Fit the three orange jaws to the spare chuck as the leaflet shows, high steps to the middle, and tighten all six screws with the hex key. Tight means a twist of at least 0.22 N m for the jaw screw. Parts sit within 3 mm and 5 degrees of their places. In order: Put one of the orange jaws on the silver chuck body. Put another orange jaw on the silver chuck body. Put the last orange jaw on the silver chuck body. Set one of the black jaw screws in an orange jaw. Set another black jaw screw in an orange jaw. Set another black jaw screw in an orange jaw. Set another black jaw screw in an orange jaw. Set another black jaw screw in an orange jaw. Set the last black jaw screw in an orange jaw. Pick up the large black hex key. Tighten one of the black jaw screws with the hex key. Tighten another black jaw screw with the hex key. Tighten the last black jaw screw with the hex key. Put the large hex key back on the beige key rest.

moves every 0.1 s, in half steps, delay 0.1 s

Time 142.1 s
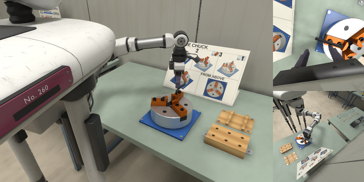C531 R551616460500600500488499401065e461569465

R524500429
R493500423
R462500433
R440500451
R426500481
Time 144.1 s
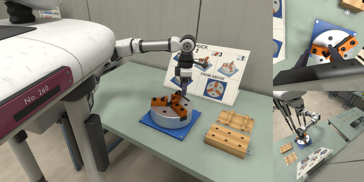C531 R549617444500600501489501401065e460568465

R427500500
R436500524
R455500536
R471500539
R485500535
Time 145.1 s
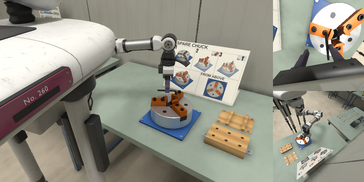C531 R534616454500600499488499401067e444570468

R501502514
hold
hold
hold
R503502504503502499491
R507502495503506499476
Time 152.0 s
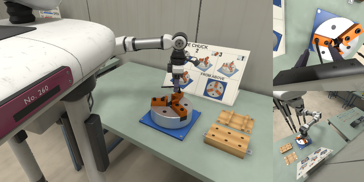C531 R543615452498600500489500401065e455567466

R482506520
R479504534499500497500
R484502546
R497500558
R515502563
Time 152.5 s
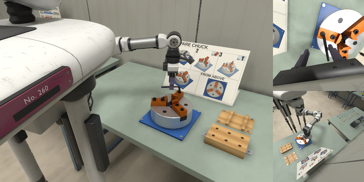C531 R540616462500600500489500401065e449569467

R540502559
R563500544
R575500514
R577500486
R564500455
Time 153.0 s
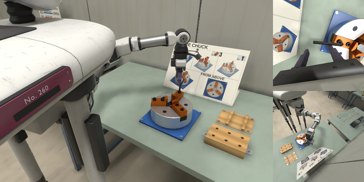C531 R553616470500600499489499401065e461570465

R541500434
R508500424e508502498
R480500425
R452500441
R431498464
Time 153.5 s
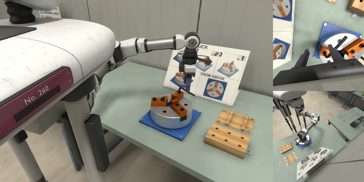C531 R557616453500600500488500401065e468570463

R422500496
R426500525
R445500554
R469500572
R503502577
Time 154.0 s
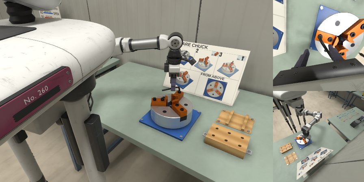C531 R540616460500600500489500401065e450570467

R532502570
R557500550
R573500525
R577500493
R571500464
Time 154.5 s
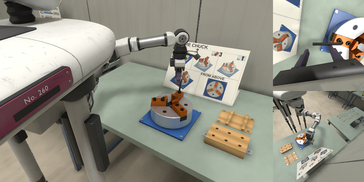C531 R552616470500600499489499401065e460570466

R547498437
R520500424
R485500425
R458500435
R436500460e445502517
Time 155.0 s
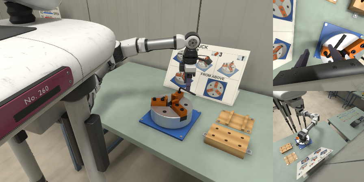C531 R556616452500600500489500401065e466569464

R425500486e432508519
R427500521
R437500547
R464500569
R493500578
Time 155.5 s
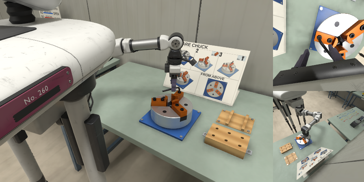C531 R540616459501600500489500401065e450571467

R526502572
R553502557
R571500528
R578500500
R570500468
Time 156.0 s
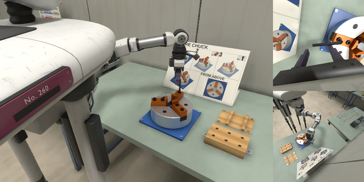C531 R551616470500600499489499401065e459571466

R554500443
R525500427
R495500422
R462498433
R438498452
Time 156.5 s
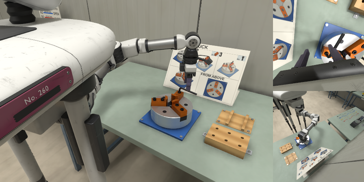C531 R559616454500600500489500401065e469570463

R425500483
R422502512
R437502543
R457500565
R488500576
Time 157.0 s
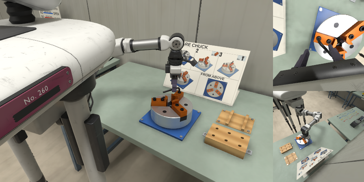C531 R541616456500600500489500401065e452570467

R517500576
R547500560
R568500538
R578500504
R575500476
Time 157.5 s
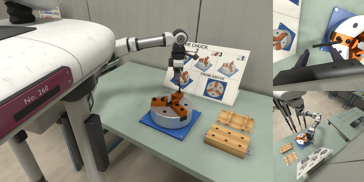C531 R550616471500600499489499401065e458571466

R557500447
R533500429e533506491
R499500424e500500500
R471500429e477498508
R444500448
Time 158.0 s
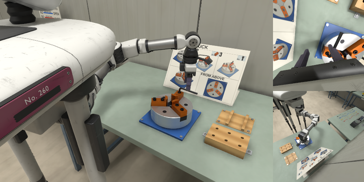C531 R559616455500600500489500401065e470571463

R429500472
R427500500
R436500524
R455502536
R471500539
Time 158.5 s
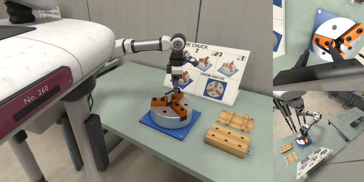C531 R541616454500600500489500401065e452571467

R484500537
R491500532
R498500524
R500500521
R500502516
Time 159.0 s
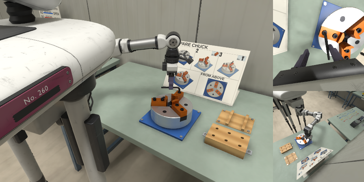C531 R539616461500600499488499401066e449571468

R501502514
hold
R500500512
hold
hold
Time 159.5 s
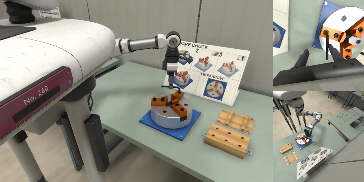C531 R539616462500600499488499401067e449572468

R503502502503502499491
R507502492503508499476
R512502479503514499500
R517502466502518501468
R516500463502518501500
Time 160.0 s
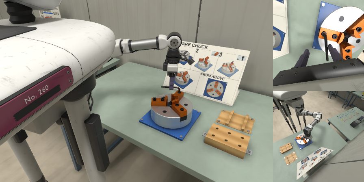C531 R541617459500600500481500402057e450572468

R512500470500516500480
R509500480500512500500
R507502488
R503500495500502500500
R501500498
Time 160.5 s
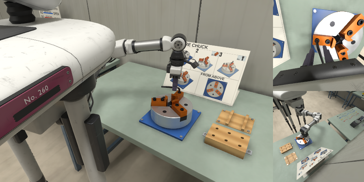C531 R544617453500600500470500405030e455571467

R500500500498500499470
hold
R500500500500500500500
hold
hold
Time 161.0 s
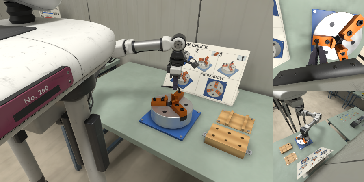C531 R544617453500600500470500404007e455572467

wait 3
R498500499
hold
hold
R499498497501500503500
R499496497502498505500
R499486497502498505500
R496476495501498503500
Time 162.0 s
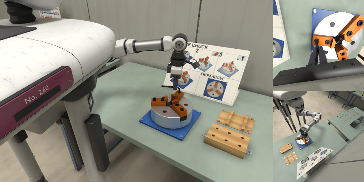C531 R544616453497600501472500404007e456570466

R479474484498494499500
R457478471498490495500
R435486457498488492500
R422492447497484489500
R424500446497484489500
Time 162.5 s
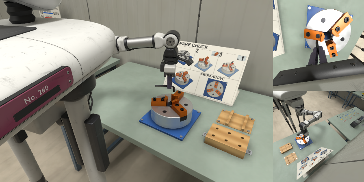C531 R533611445502600500479501402007e447568467

R434504454498486492500e433514501
R454506468497490494500
R472504480497494496500
R487502490
hold
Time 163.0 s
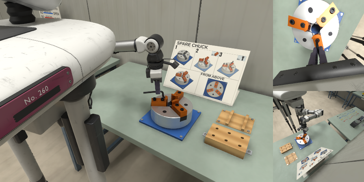C531 R520612436509600499489500401007e431570467

hold
hold
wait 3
R501504503
R503508504
R501508503
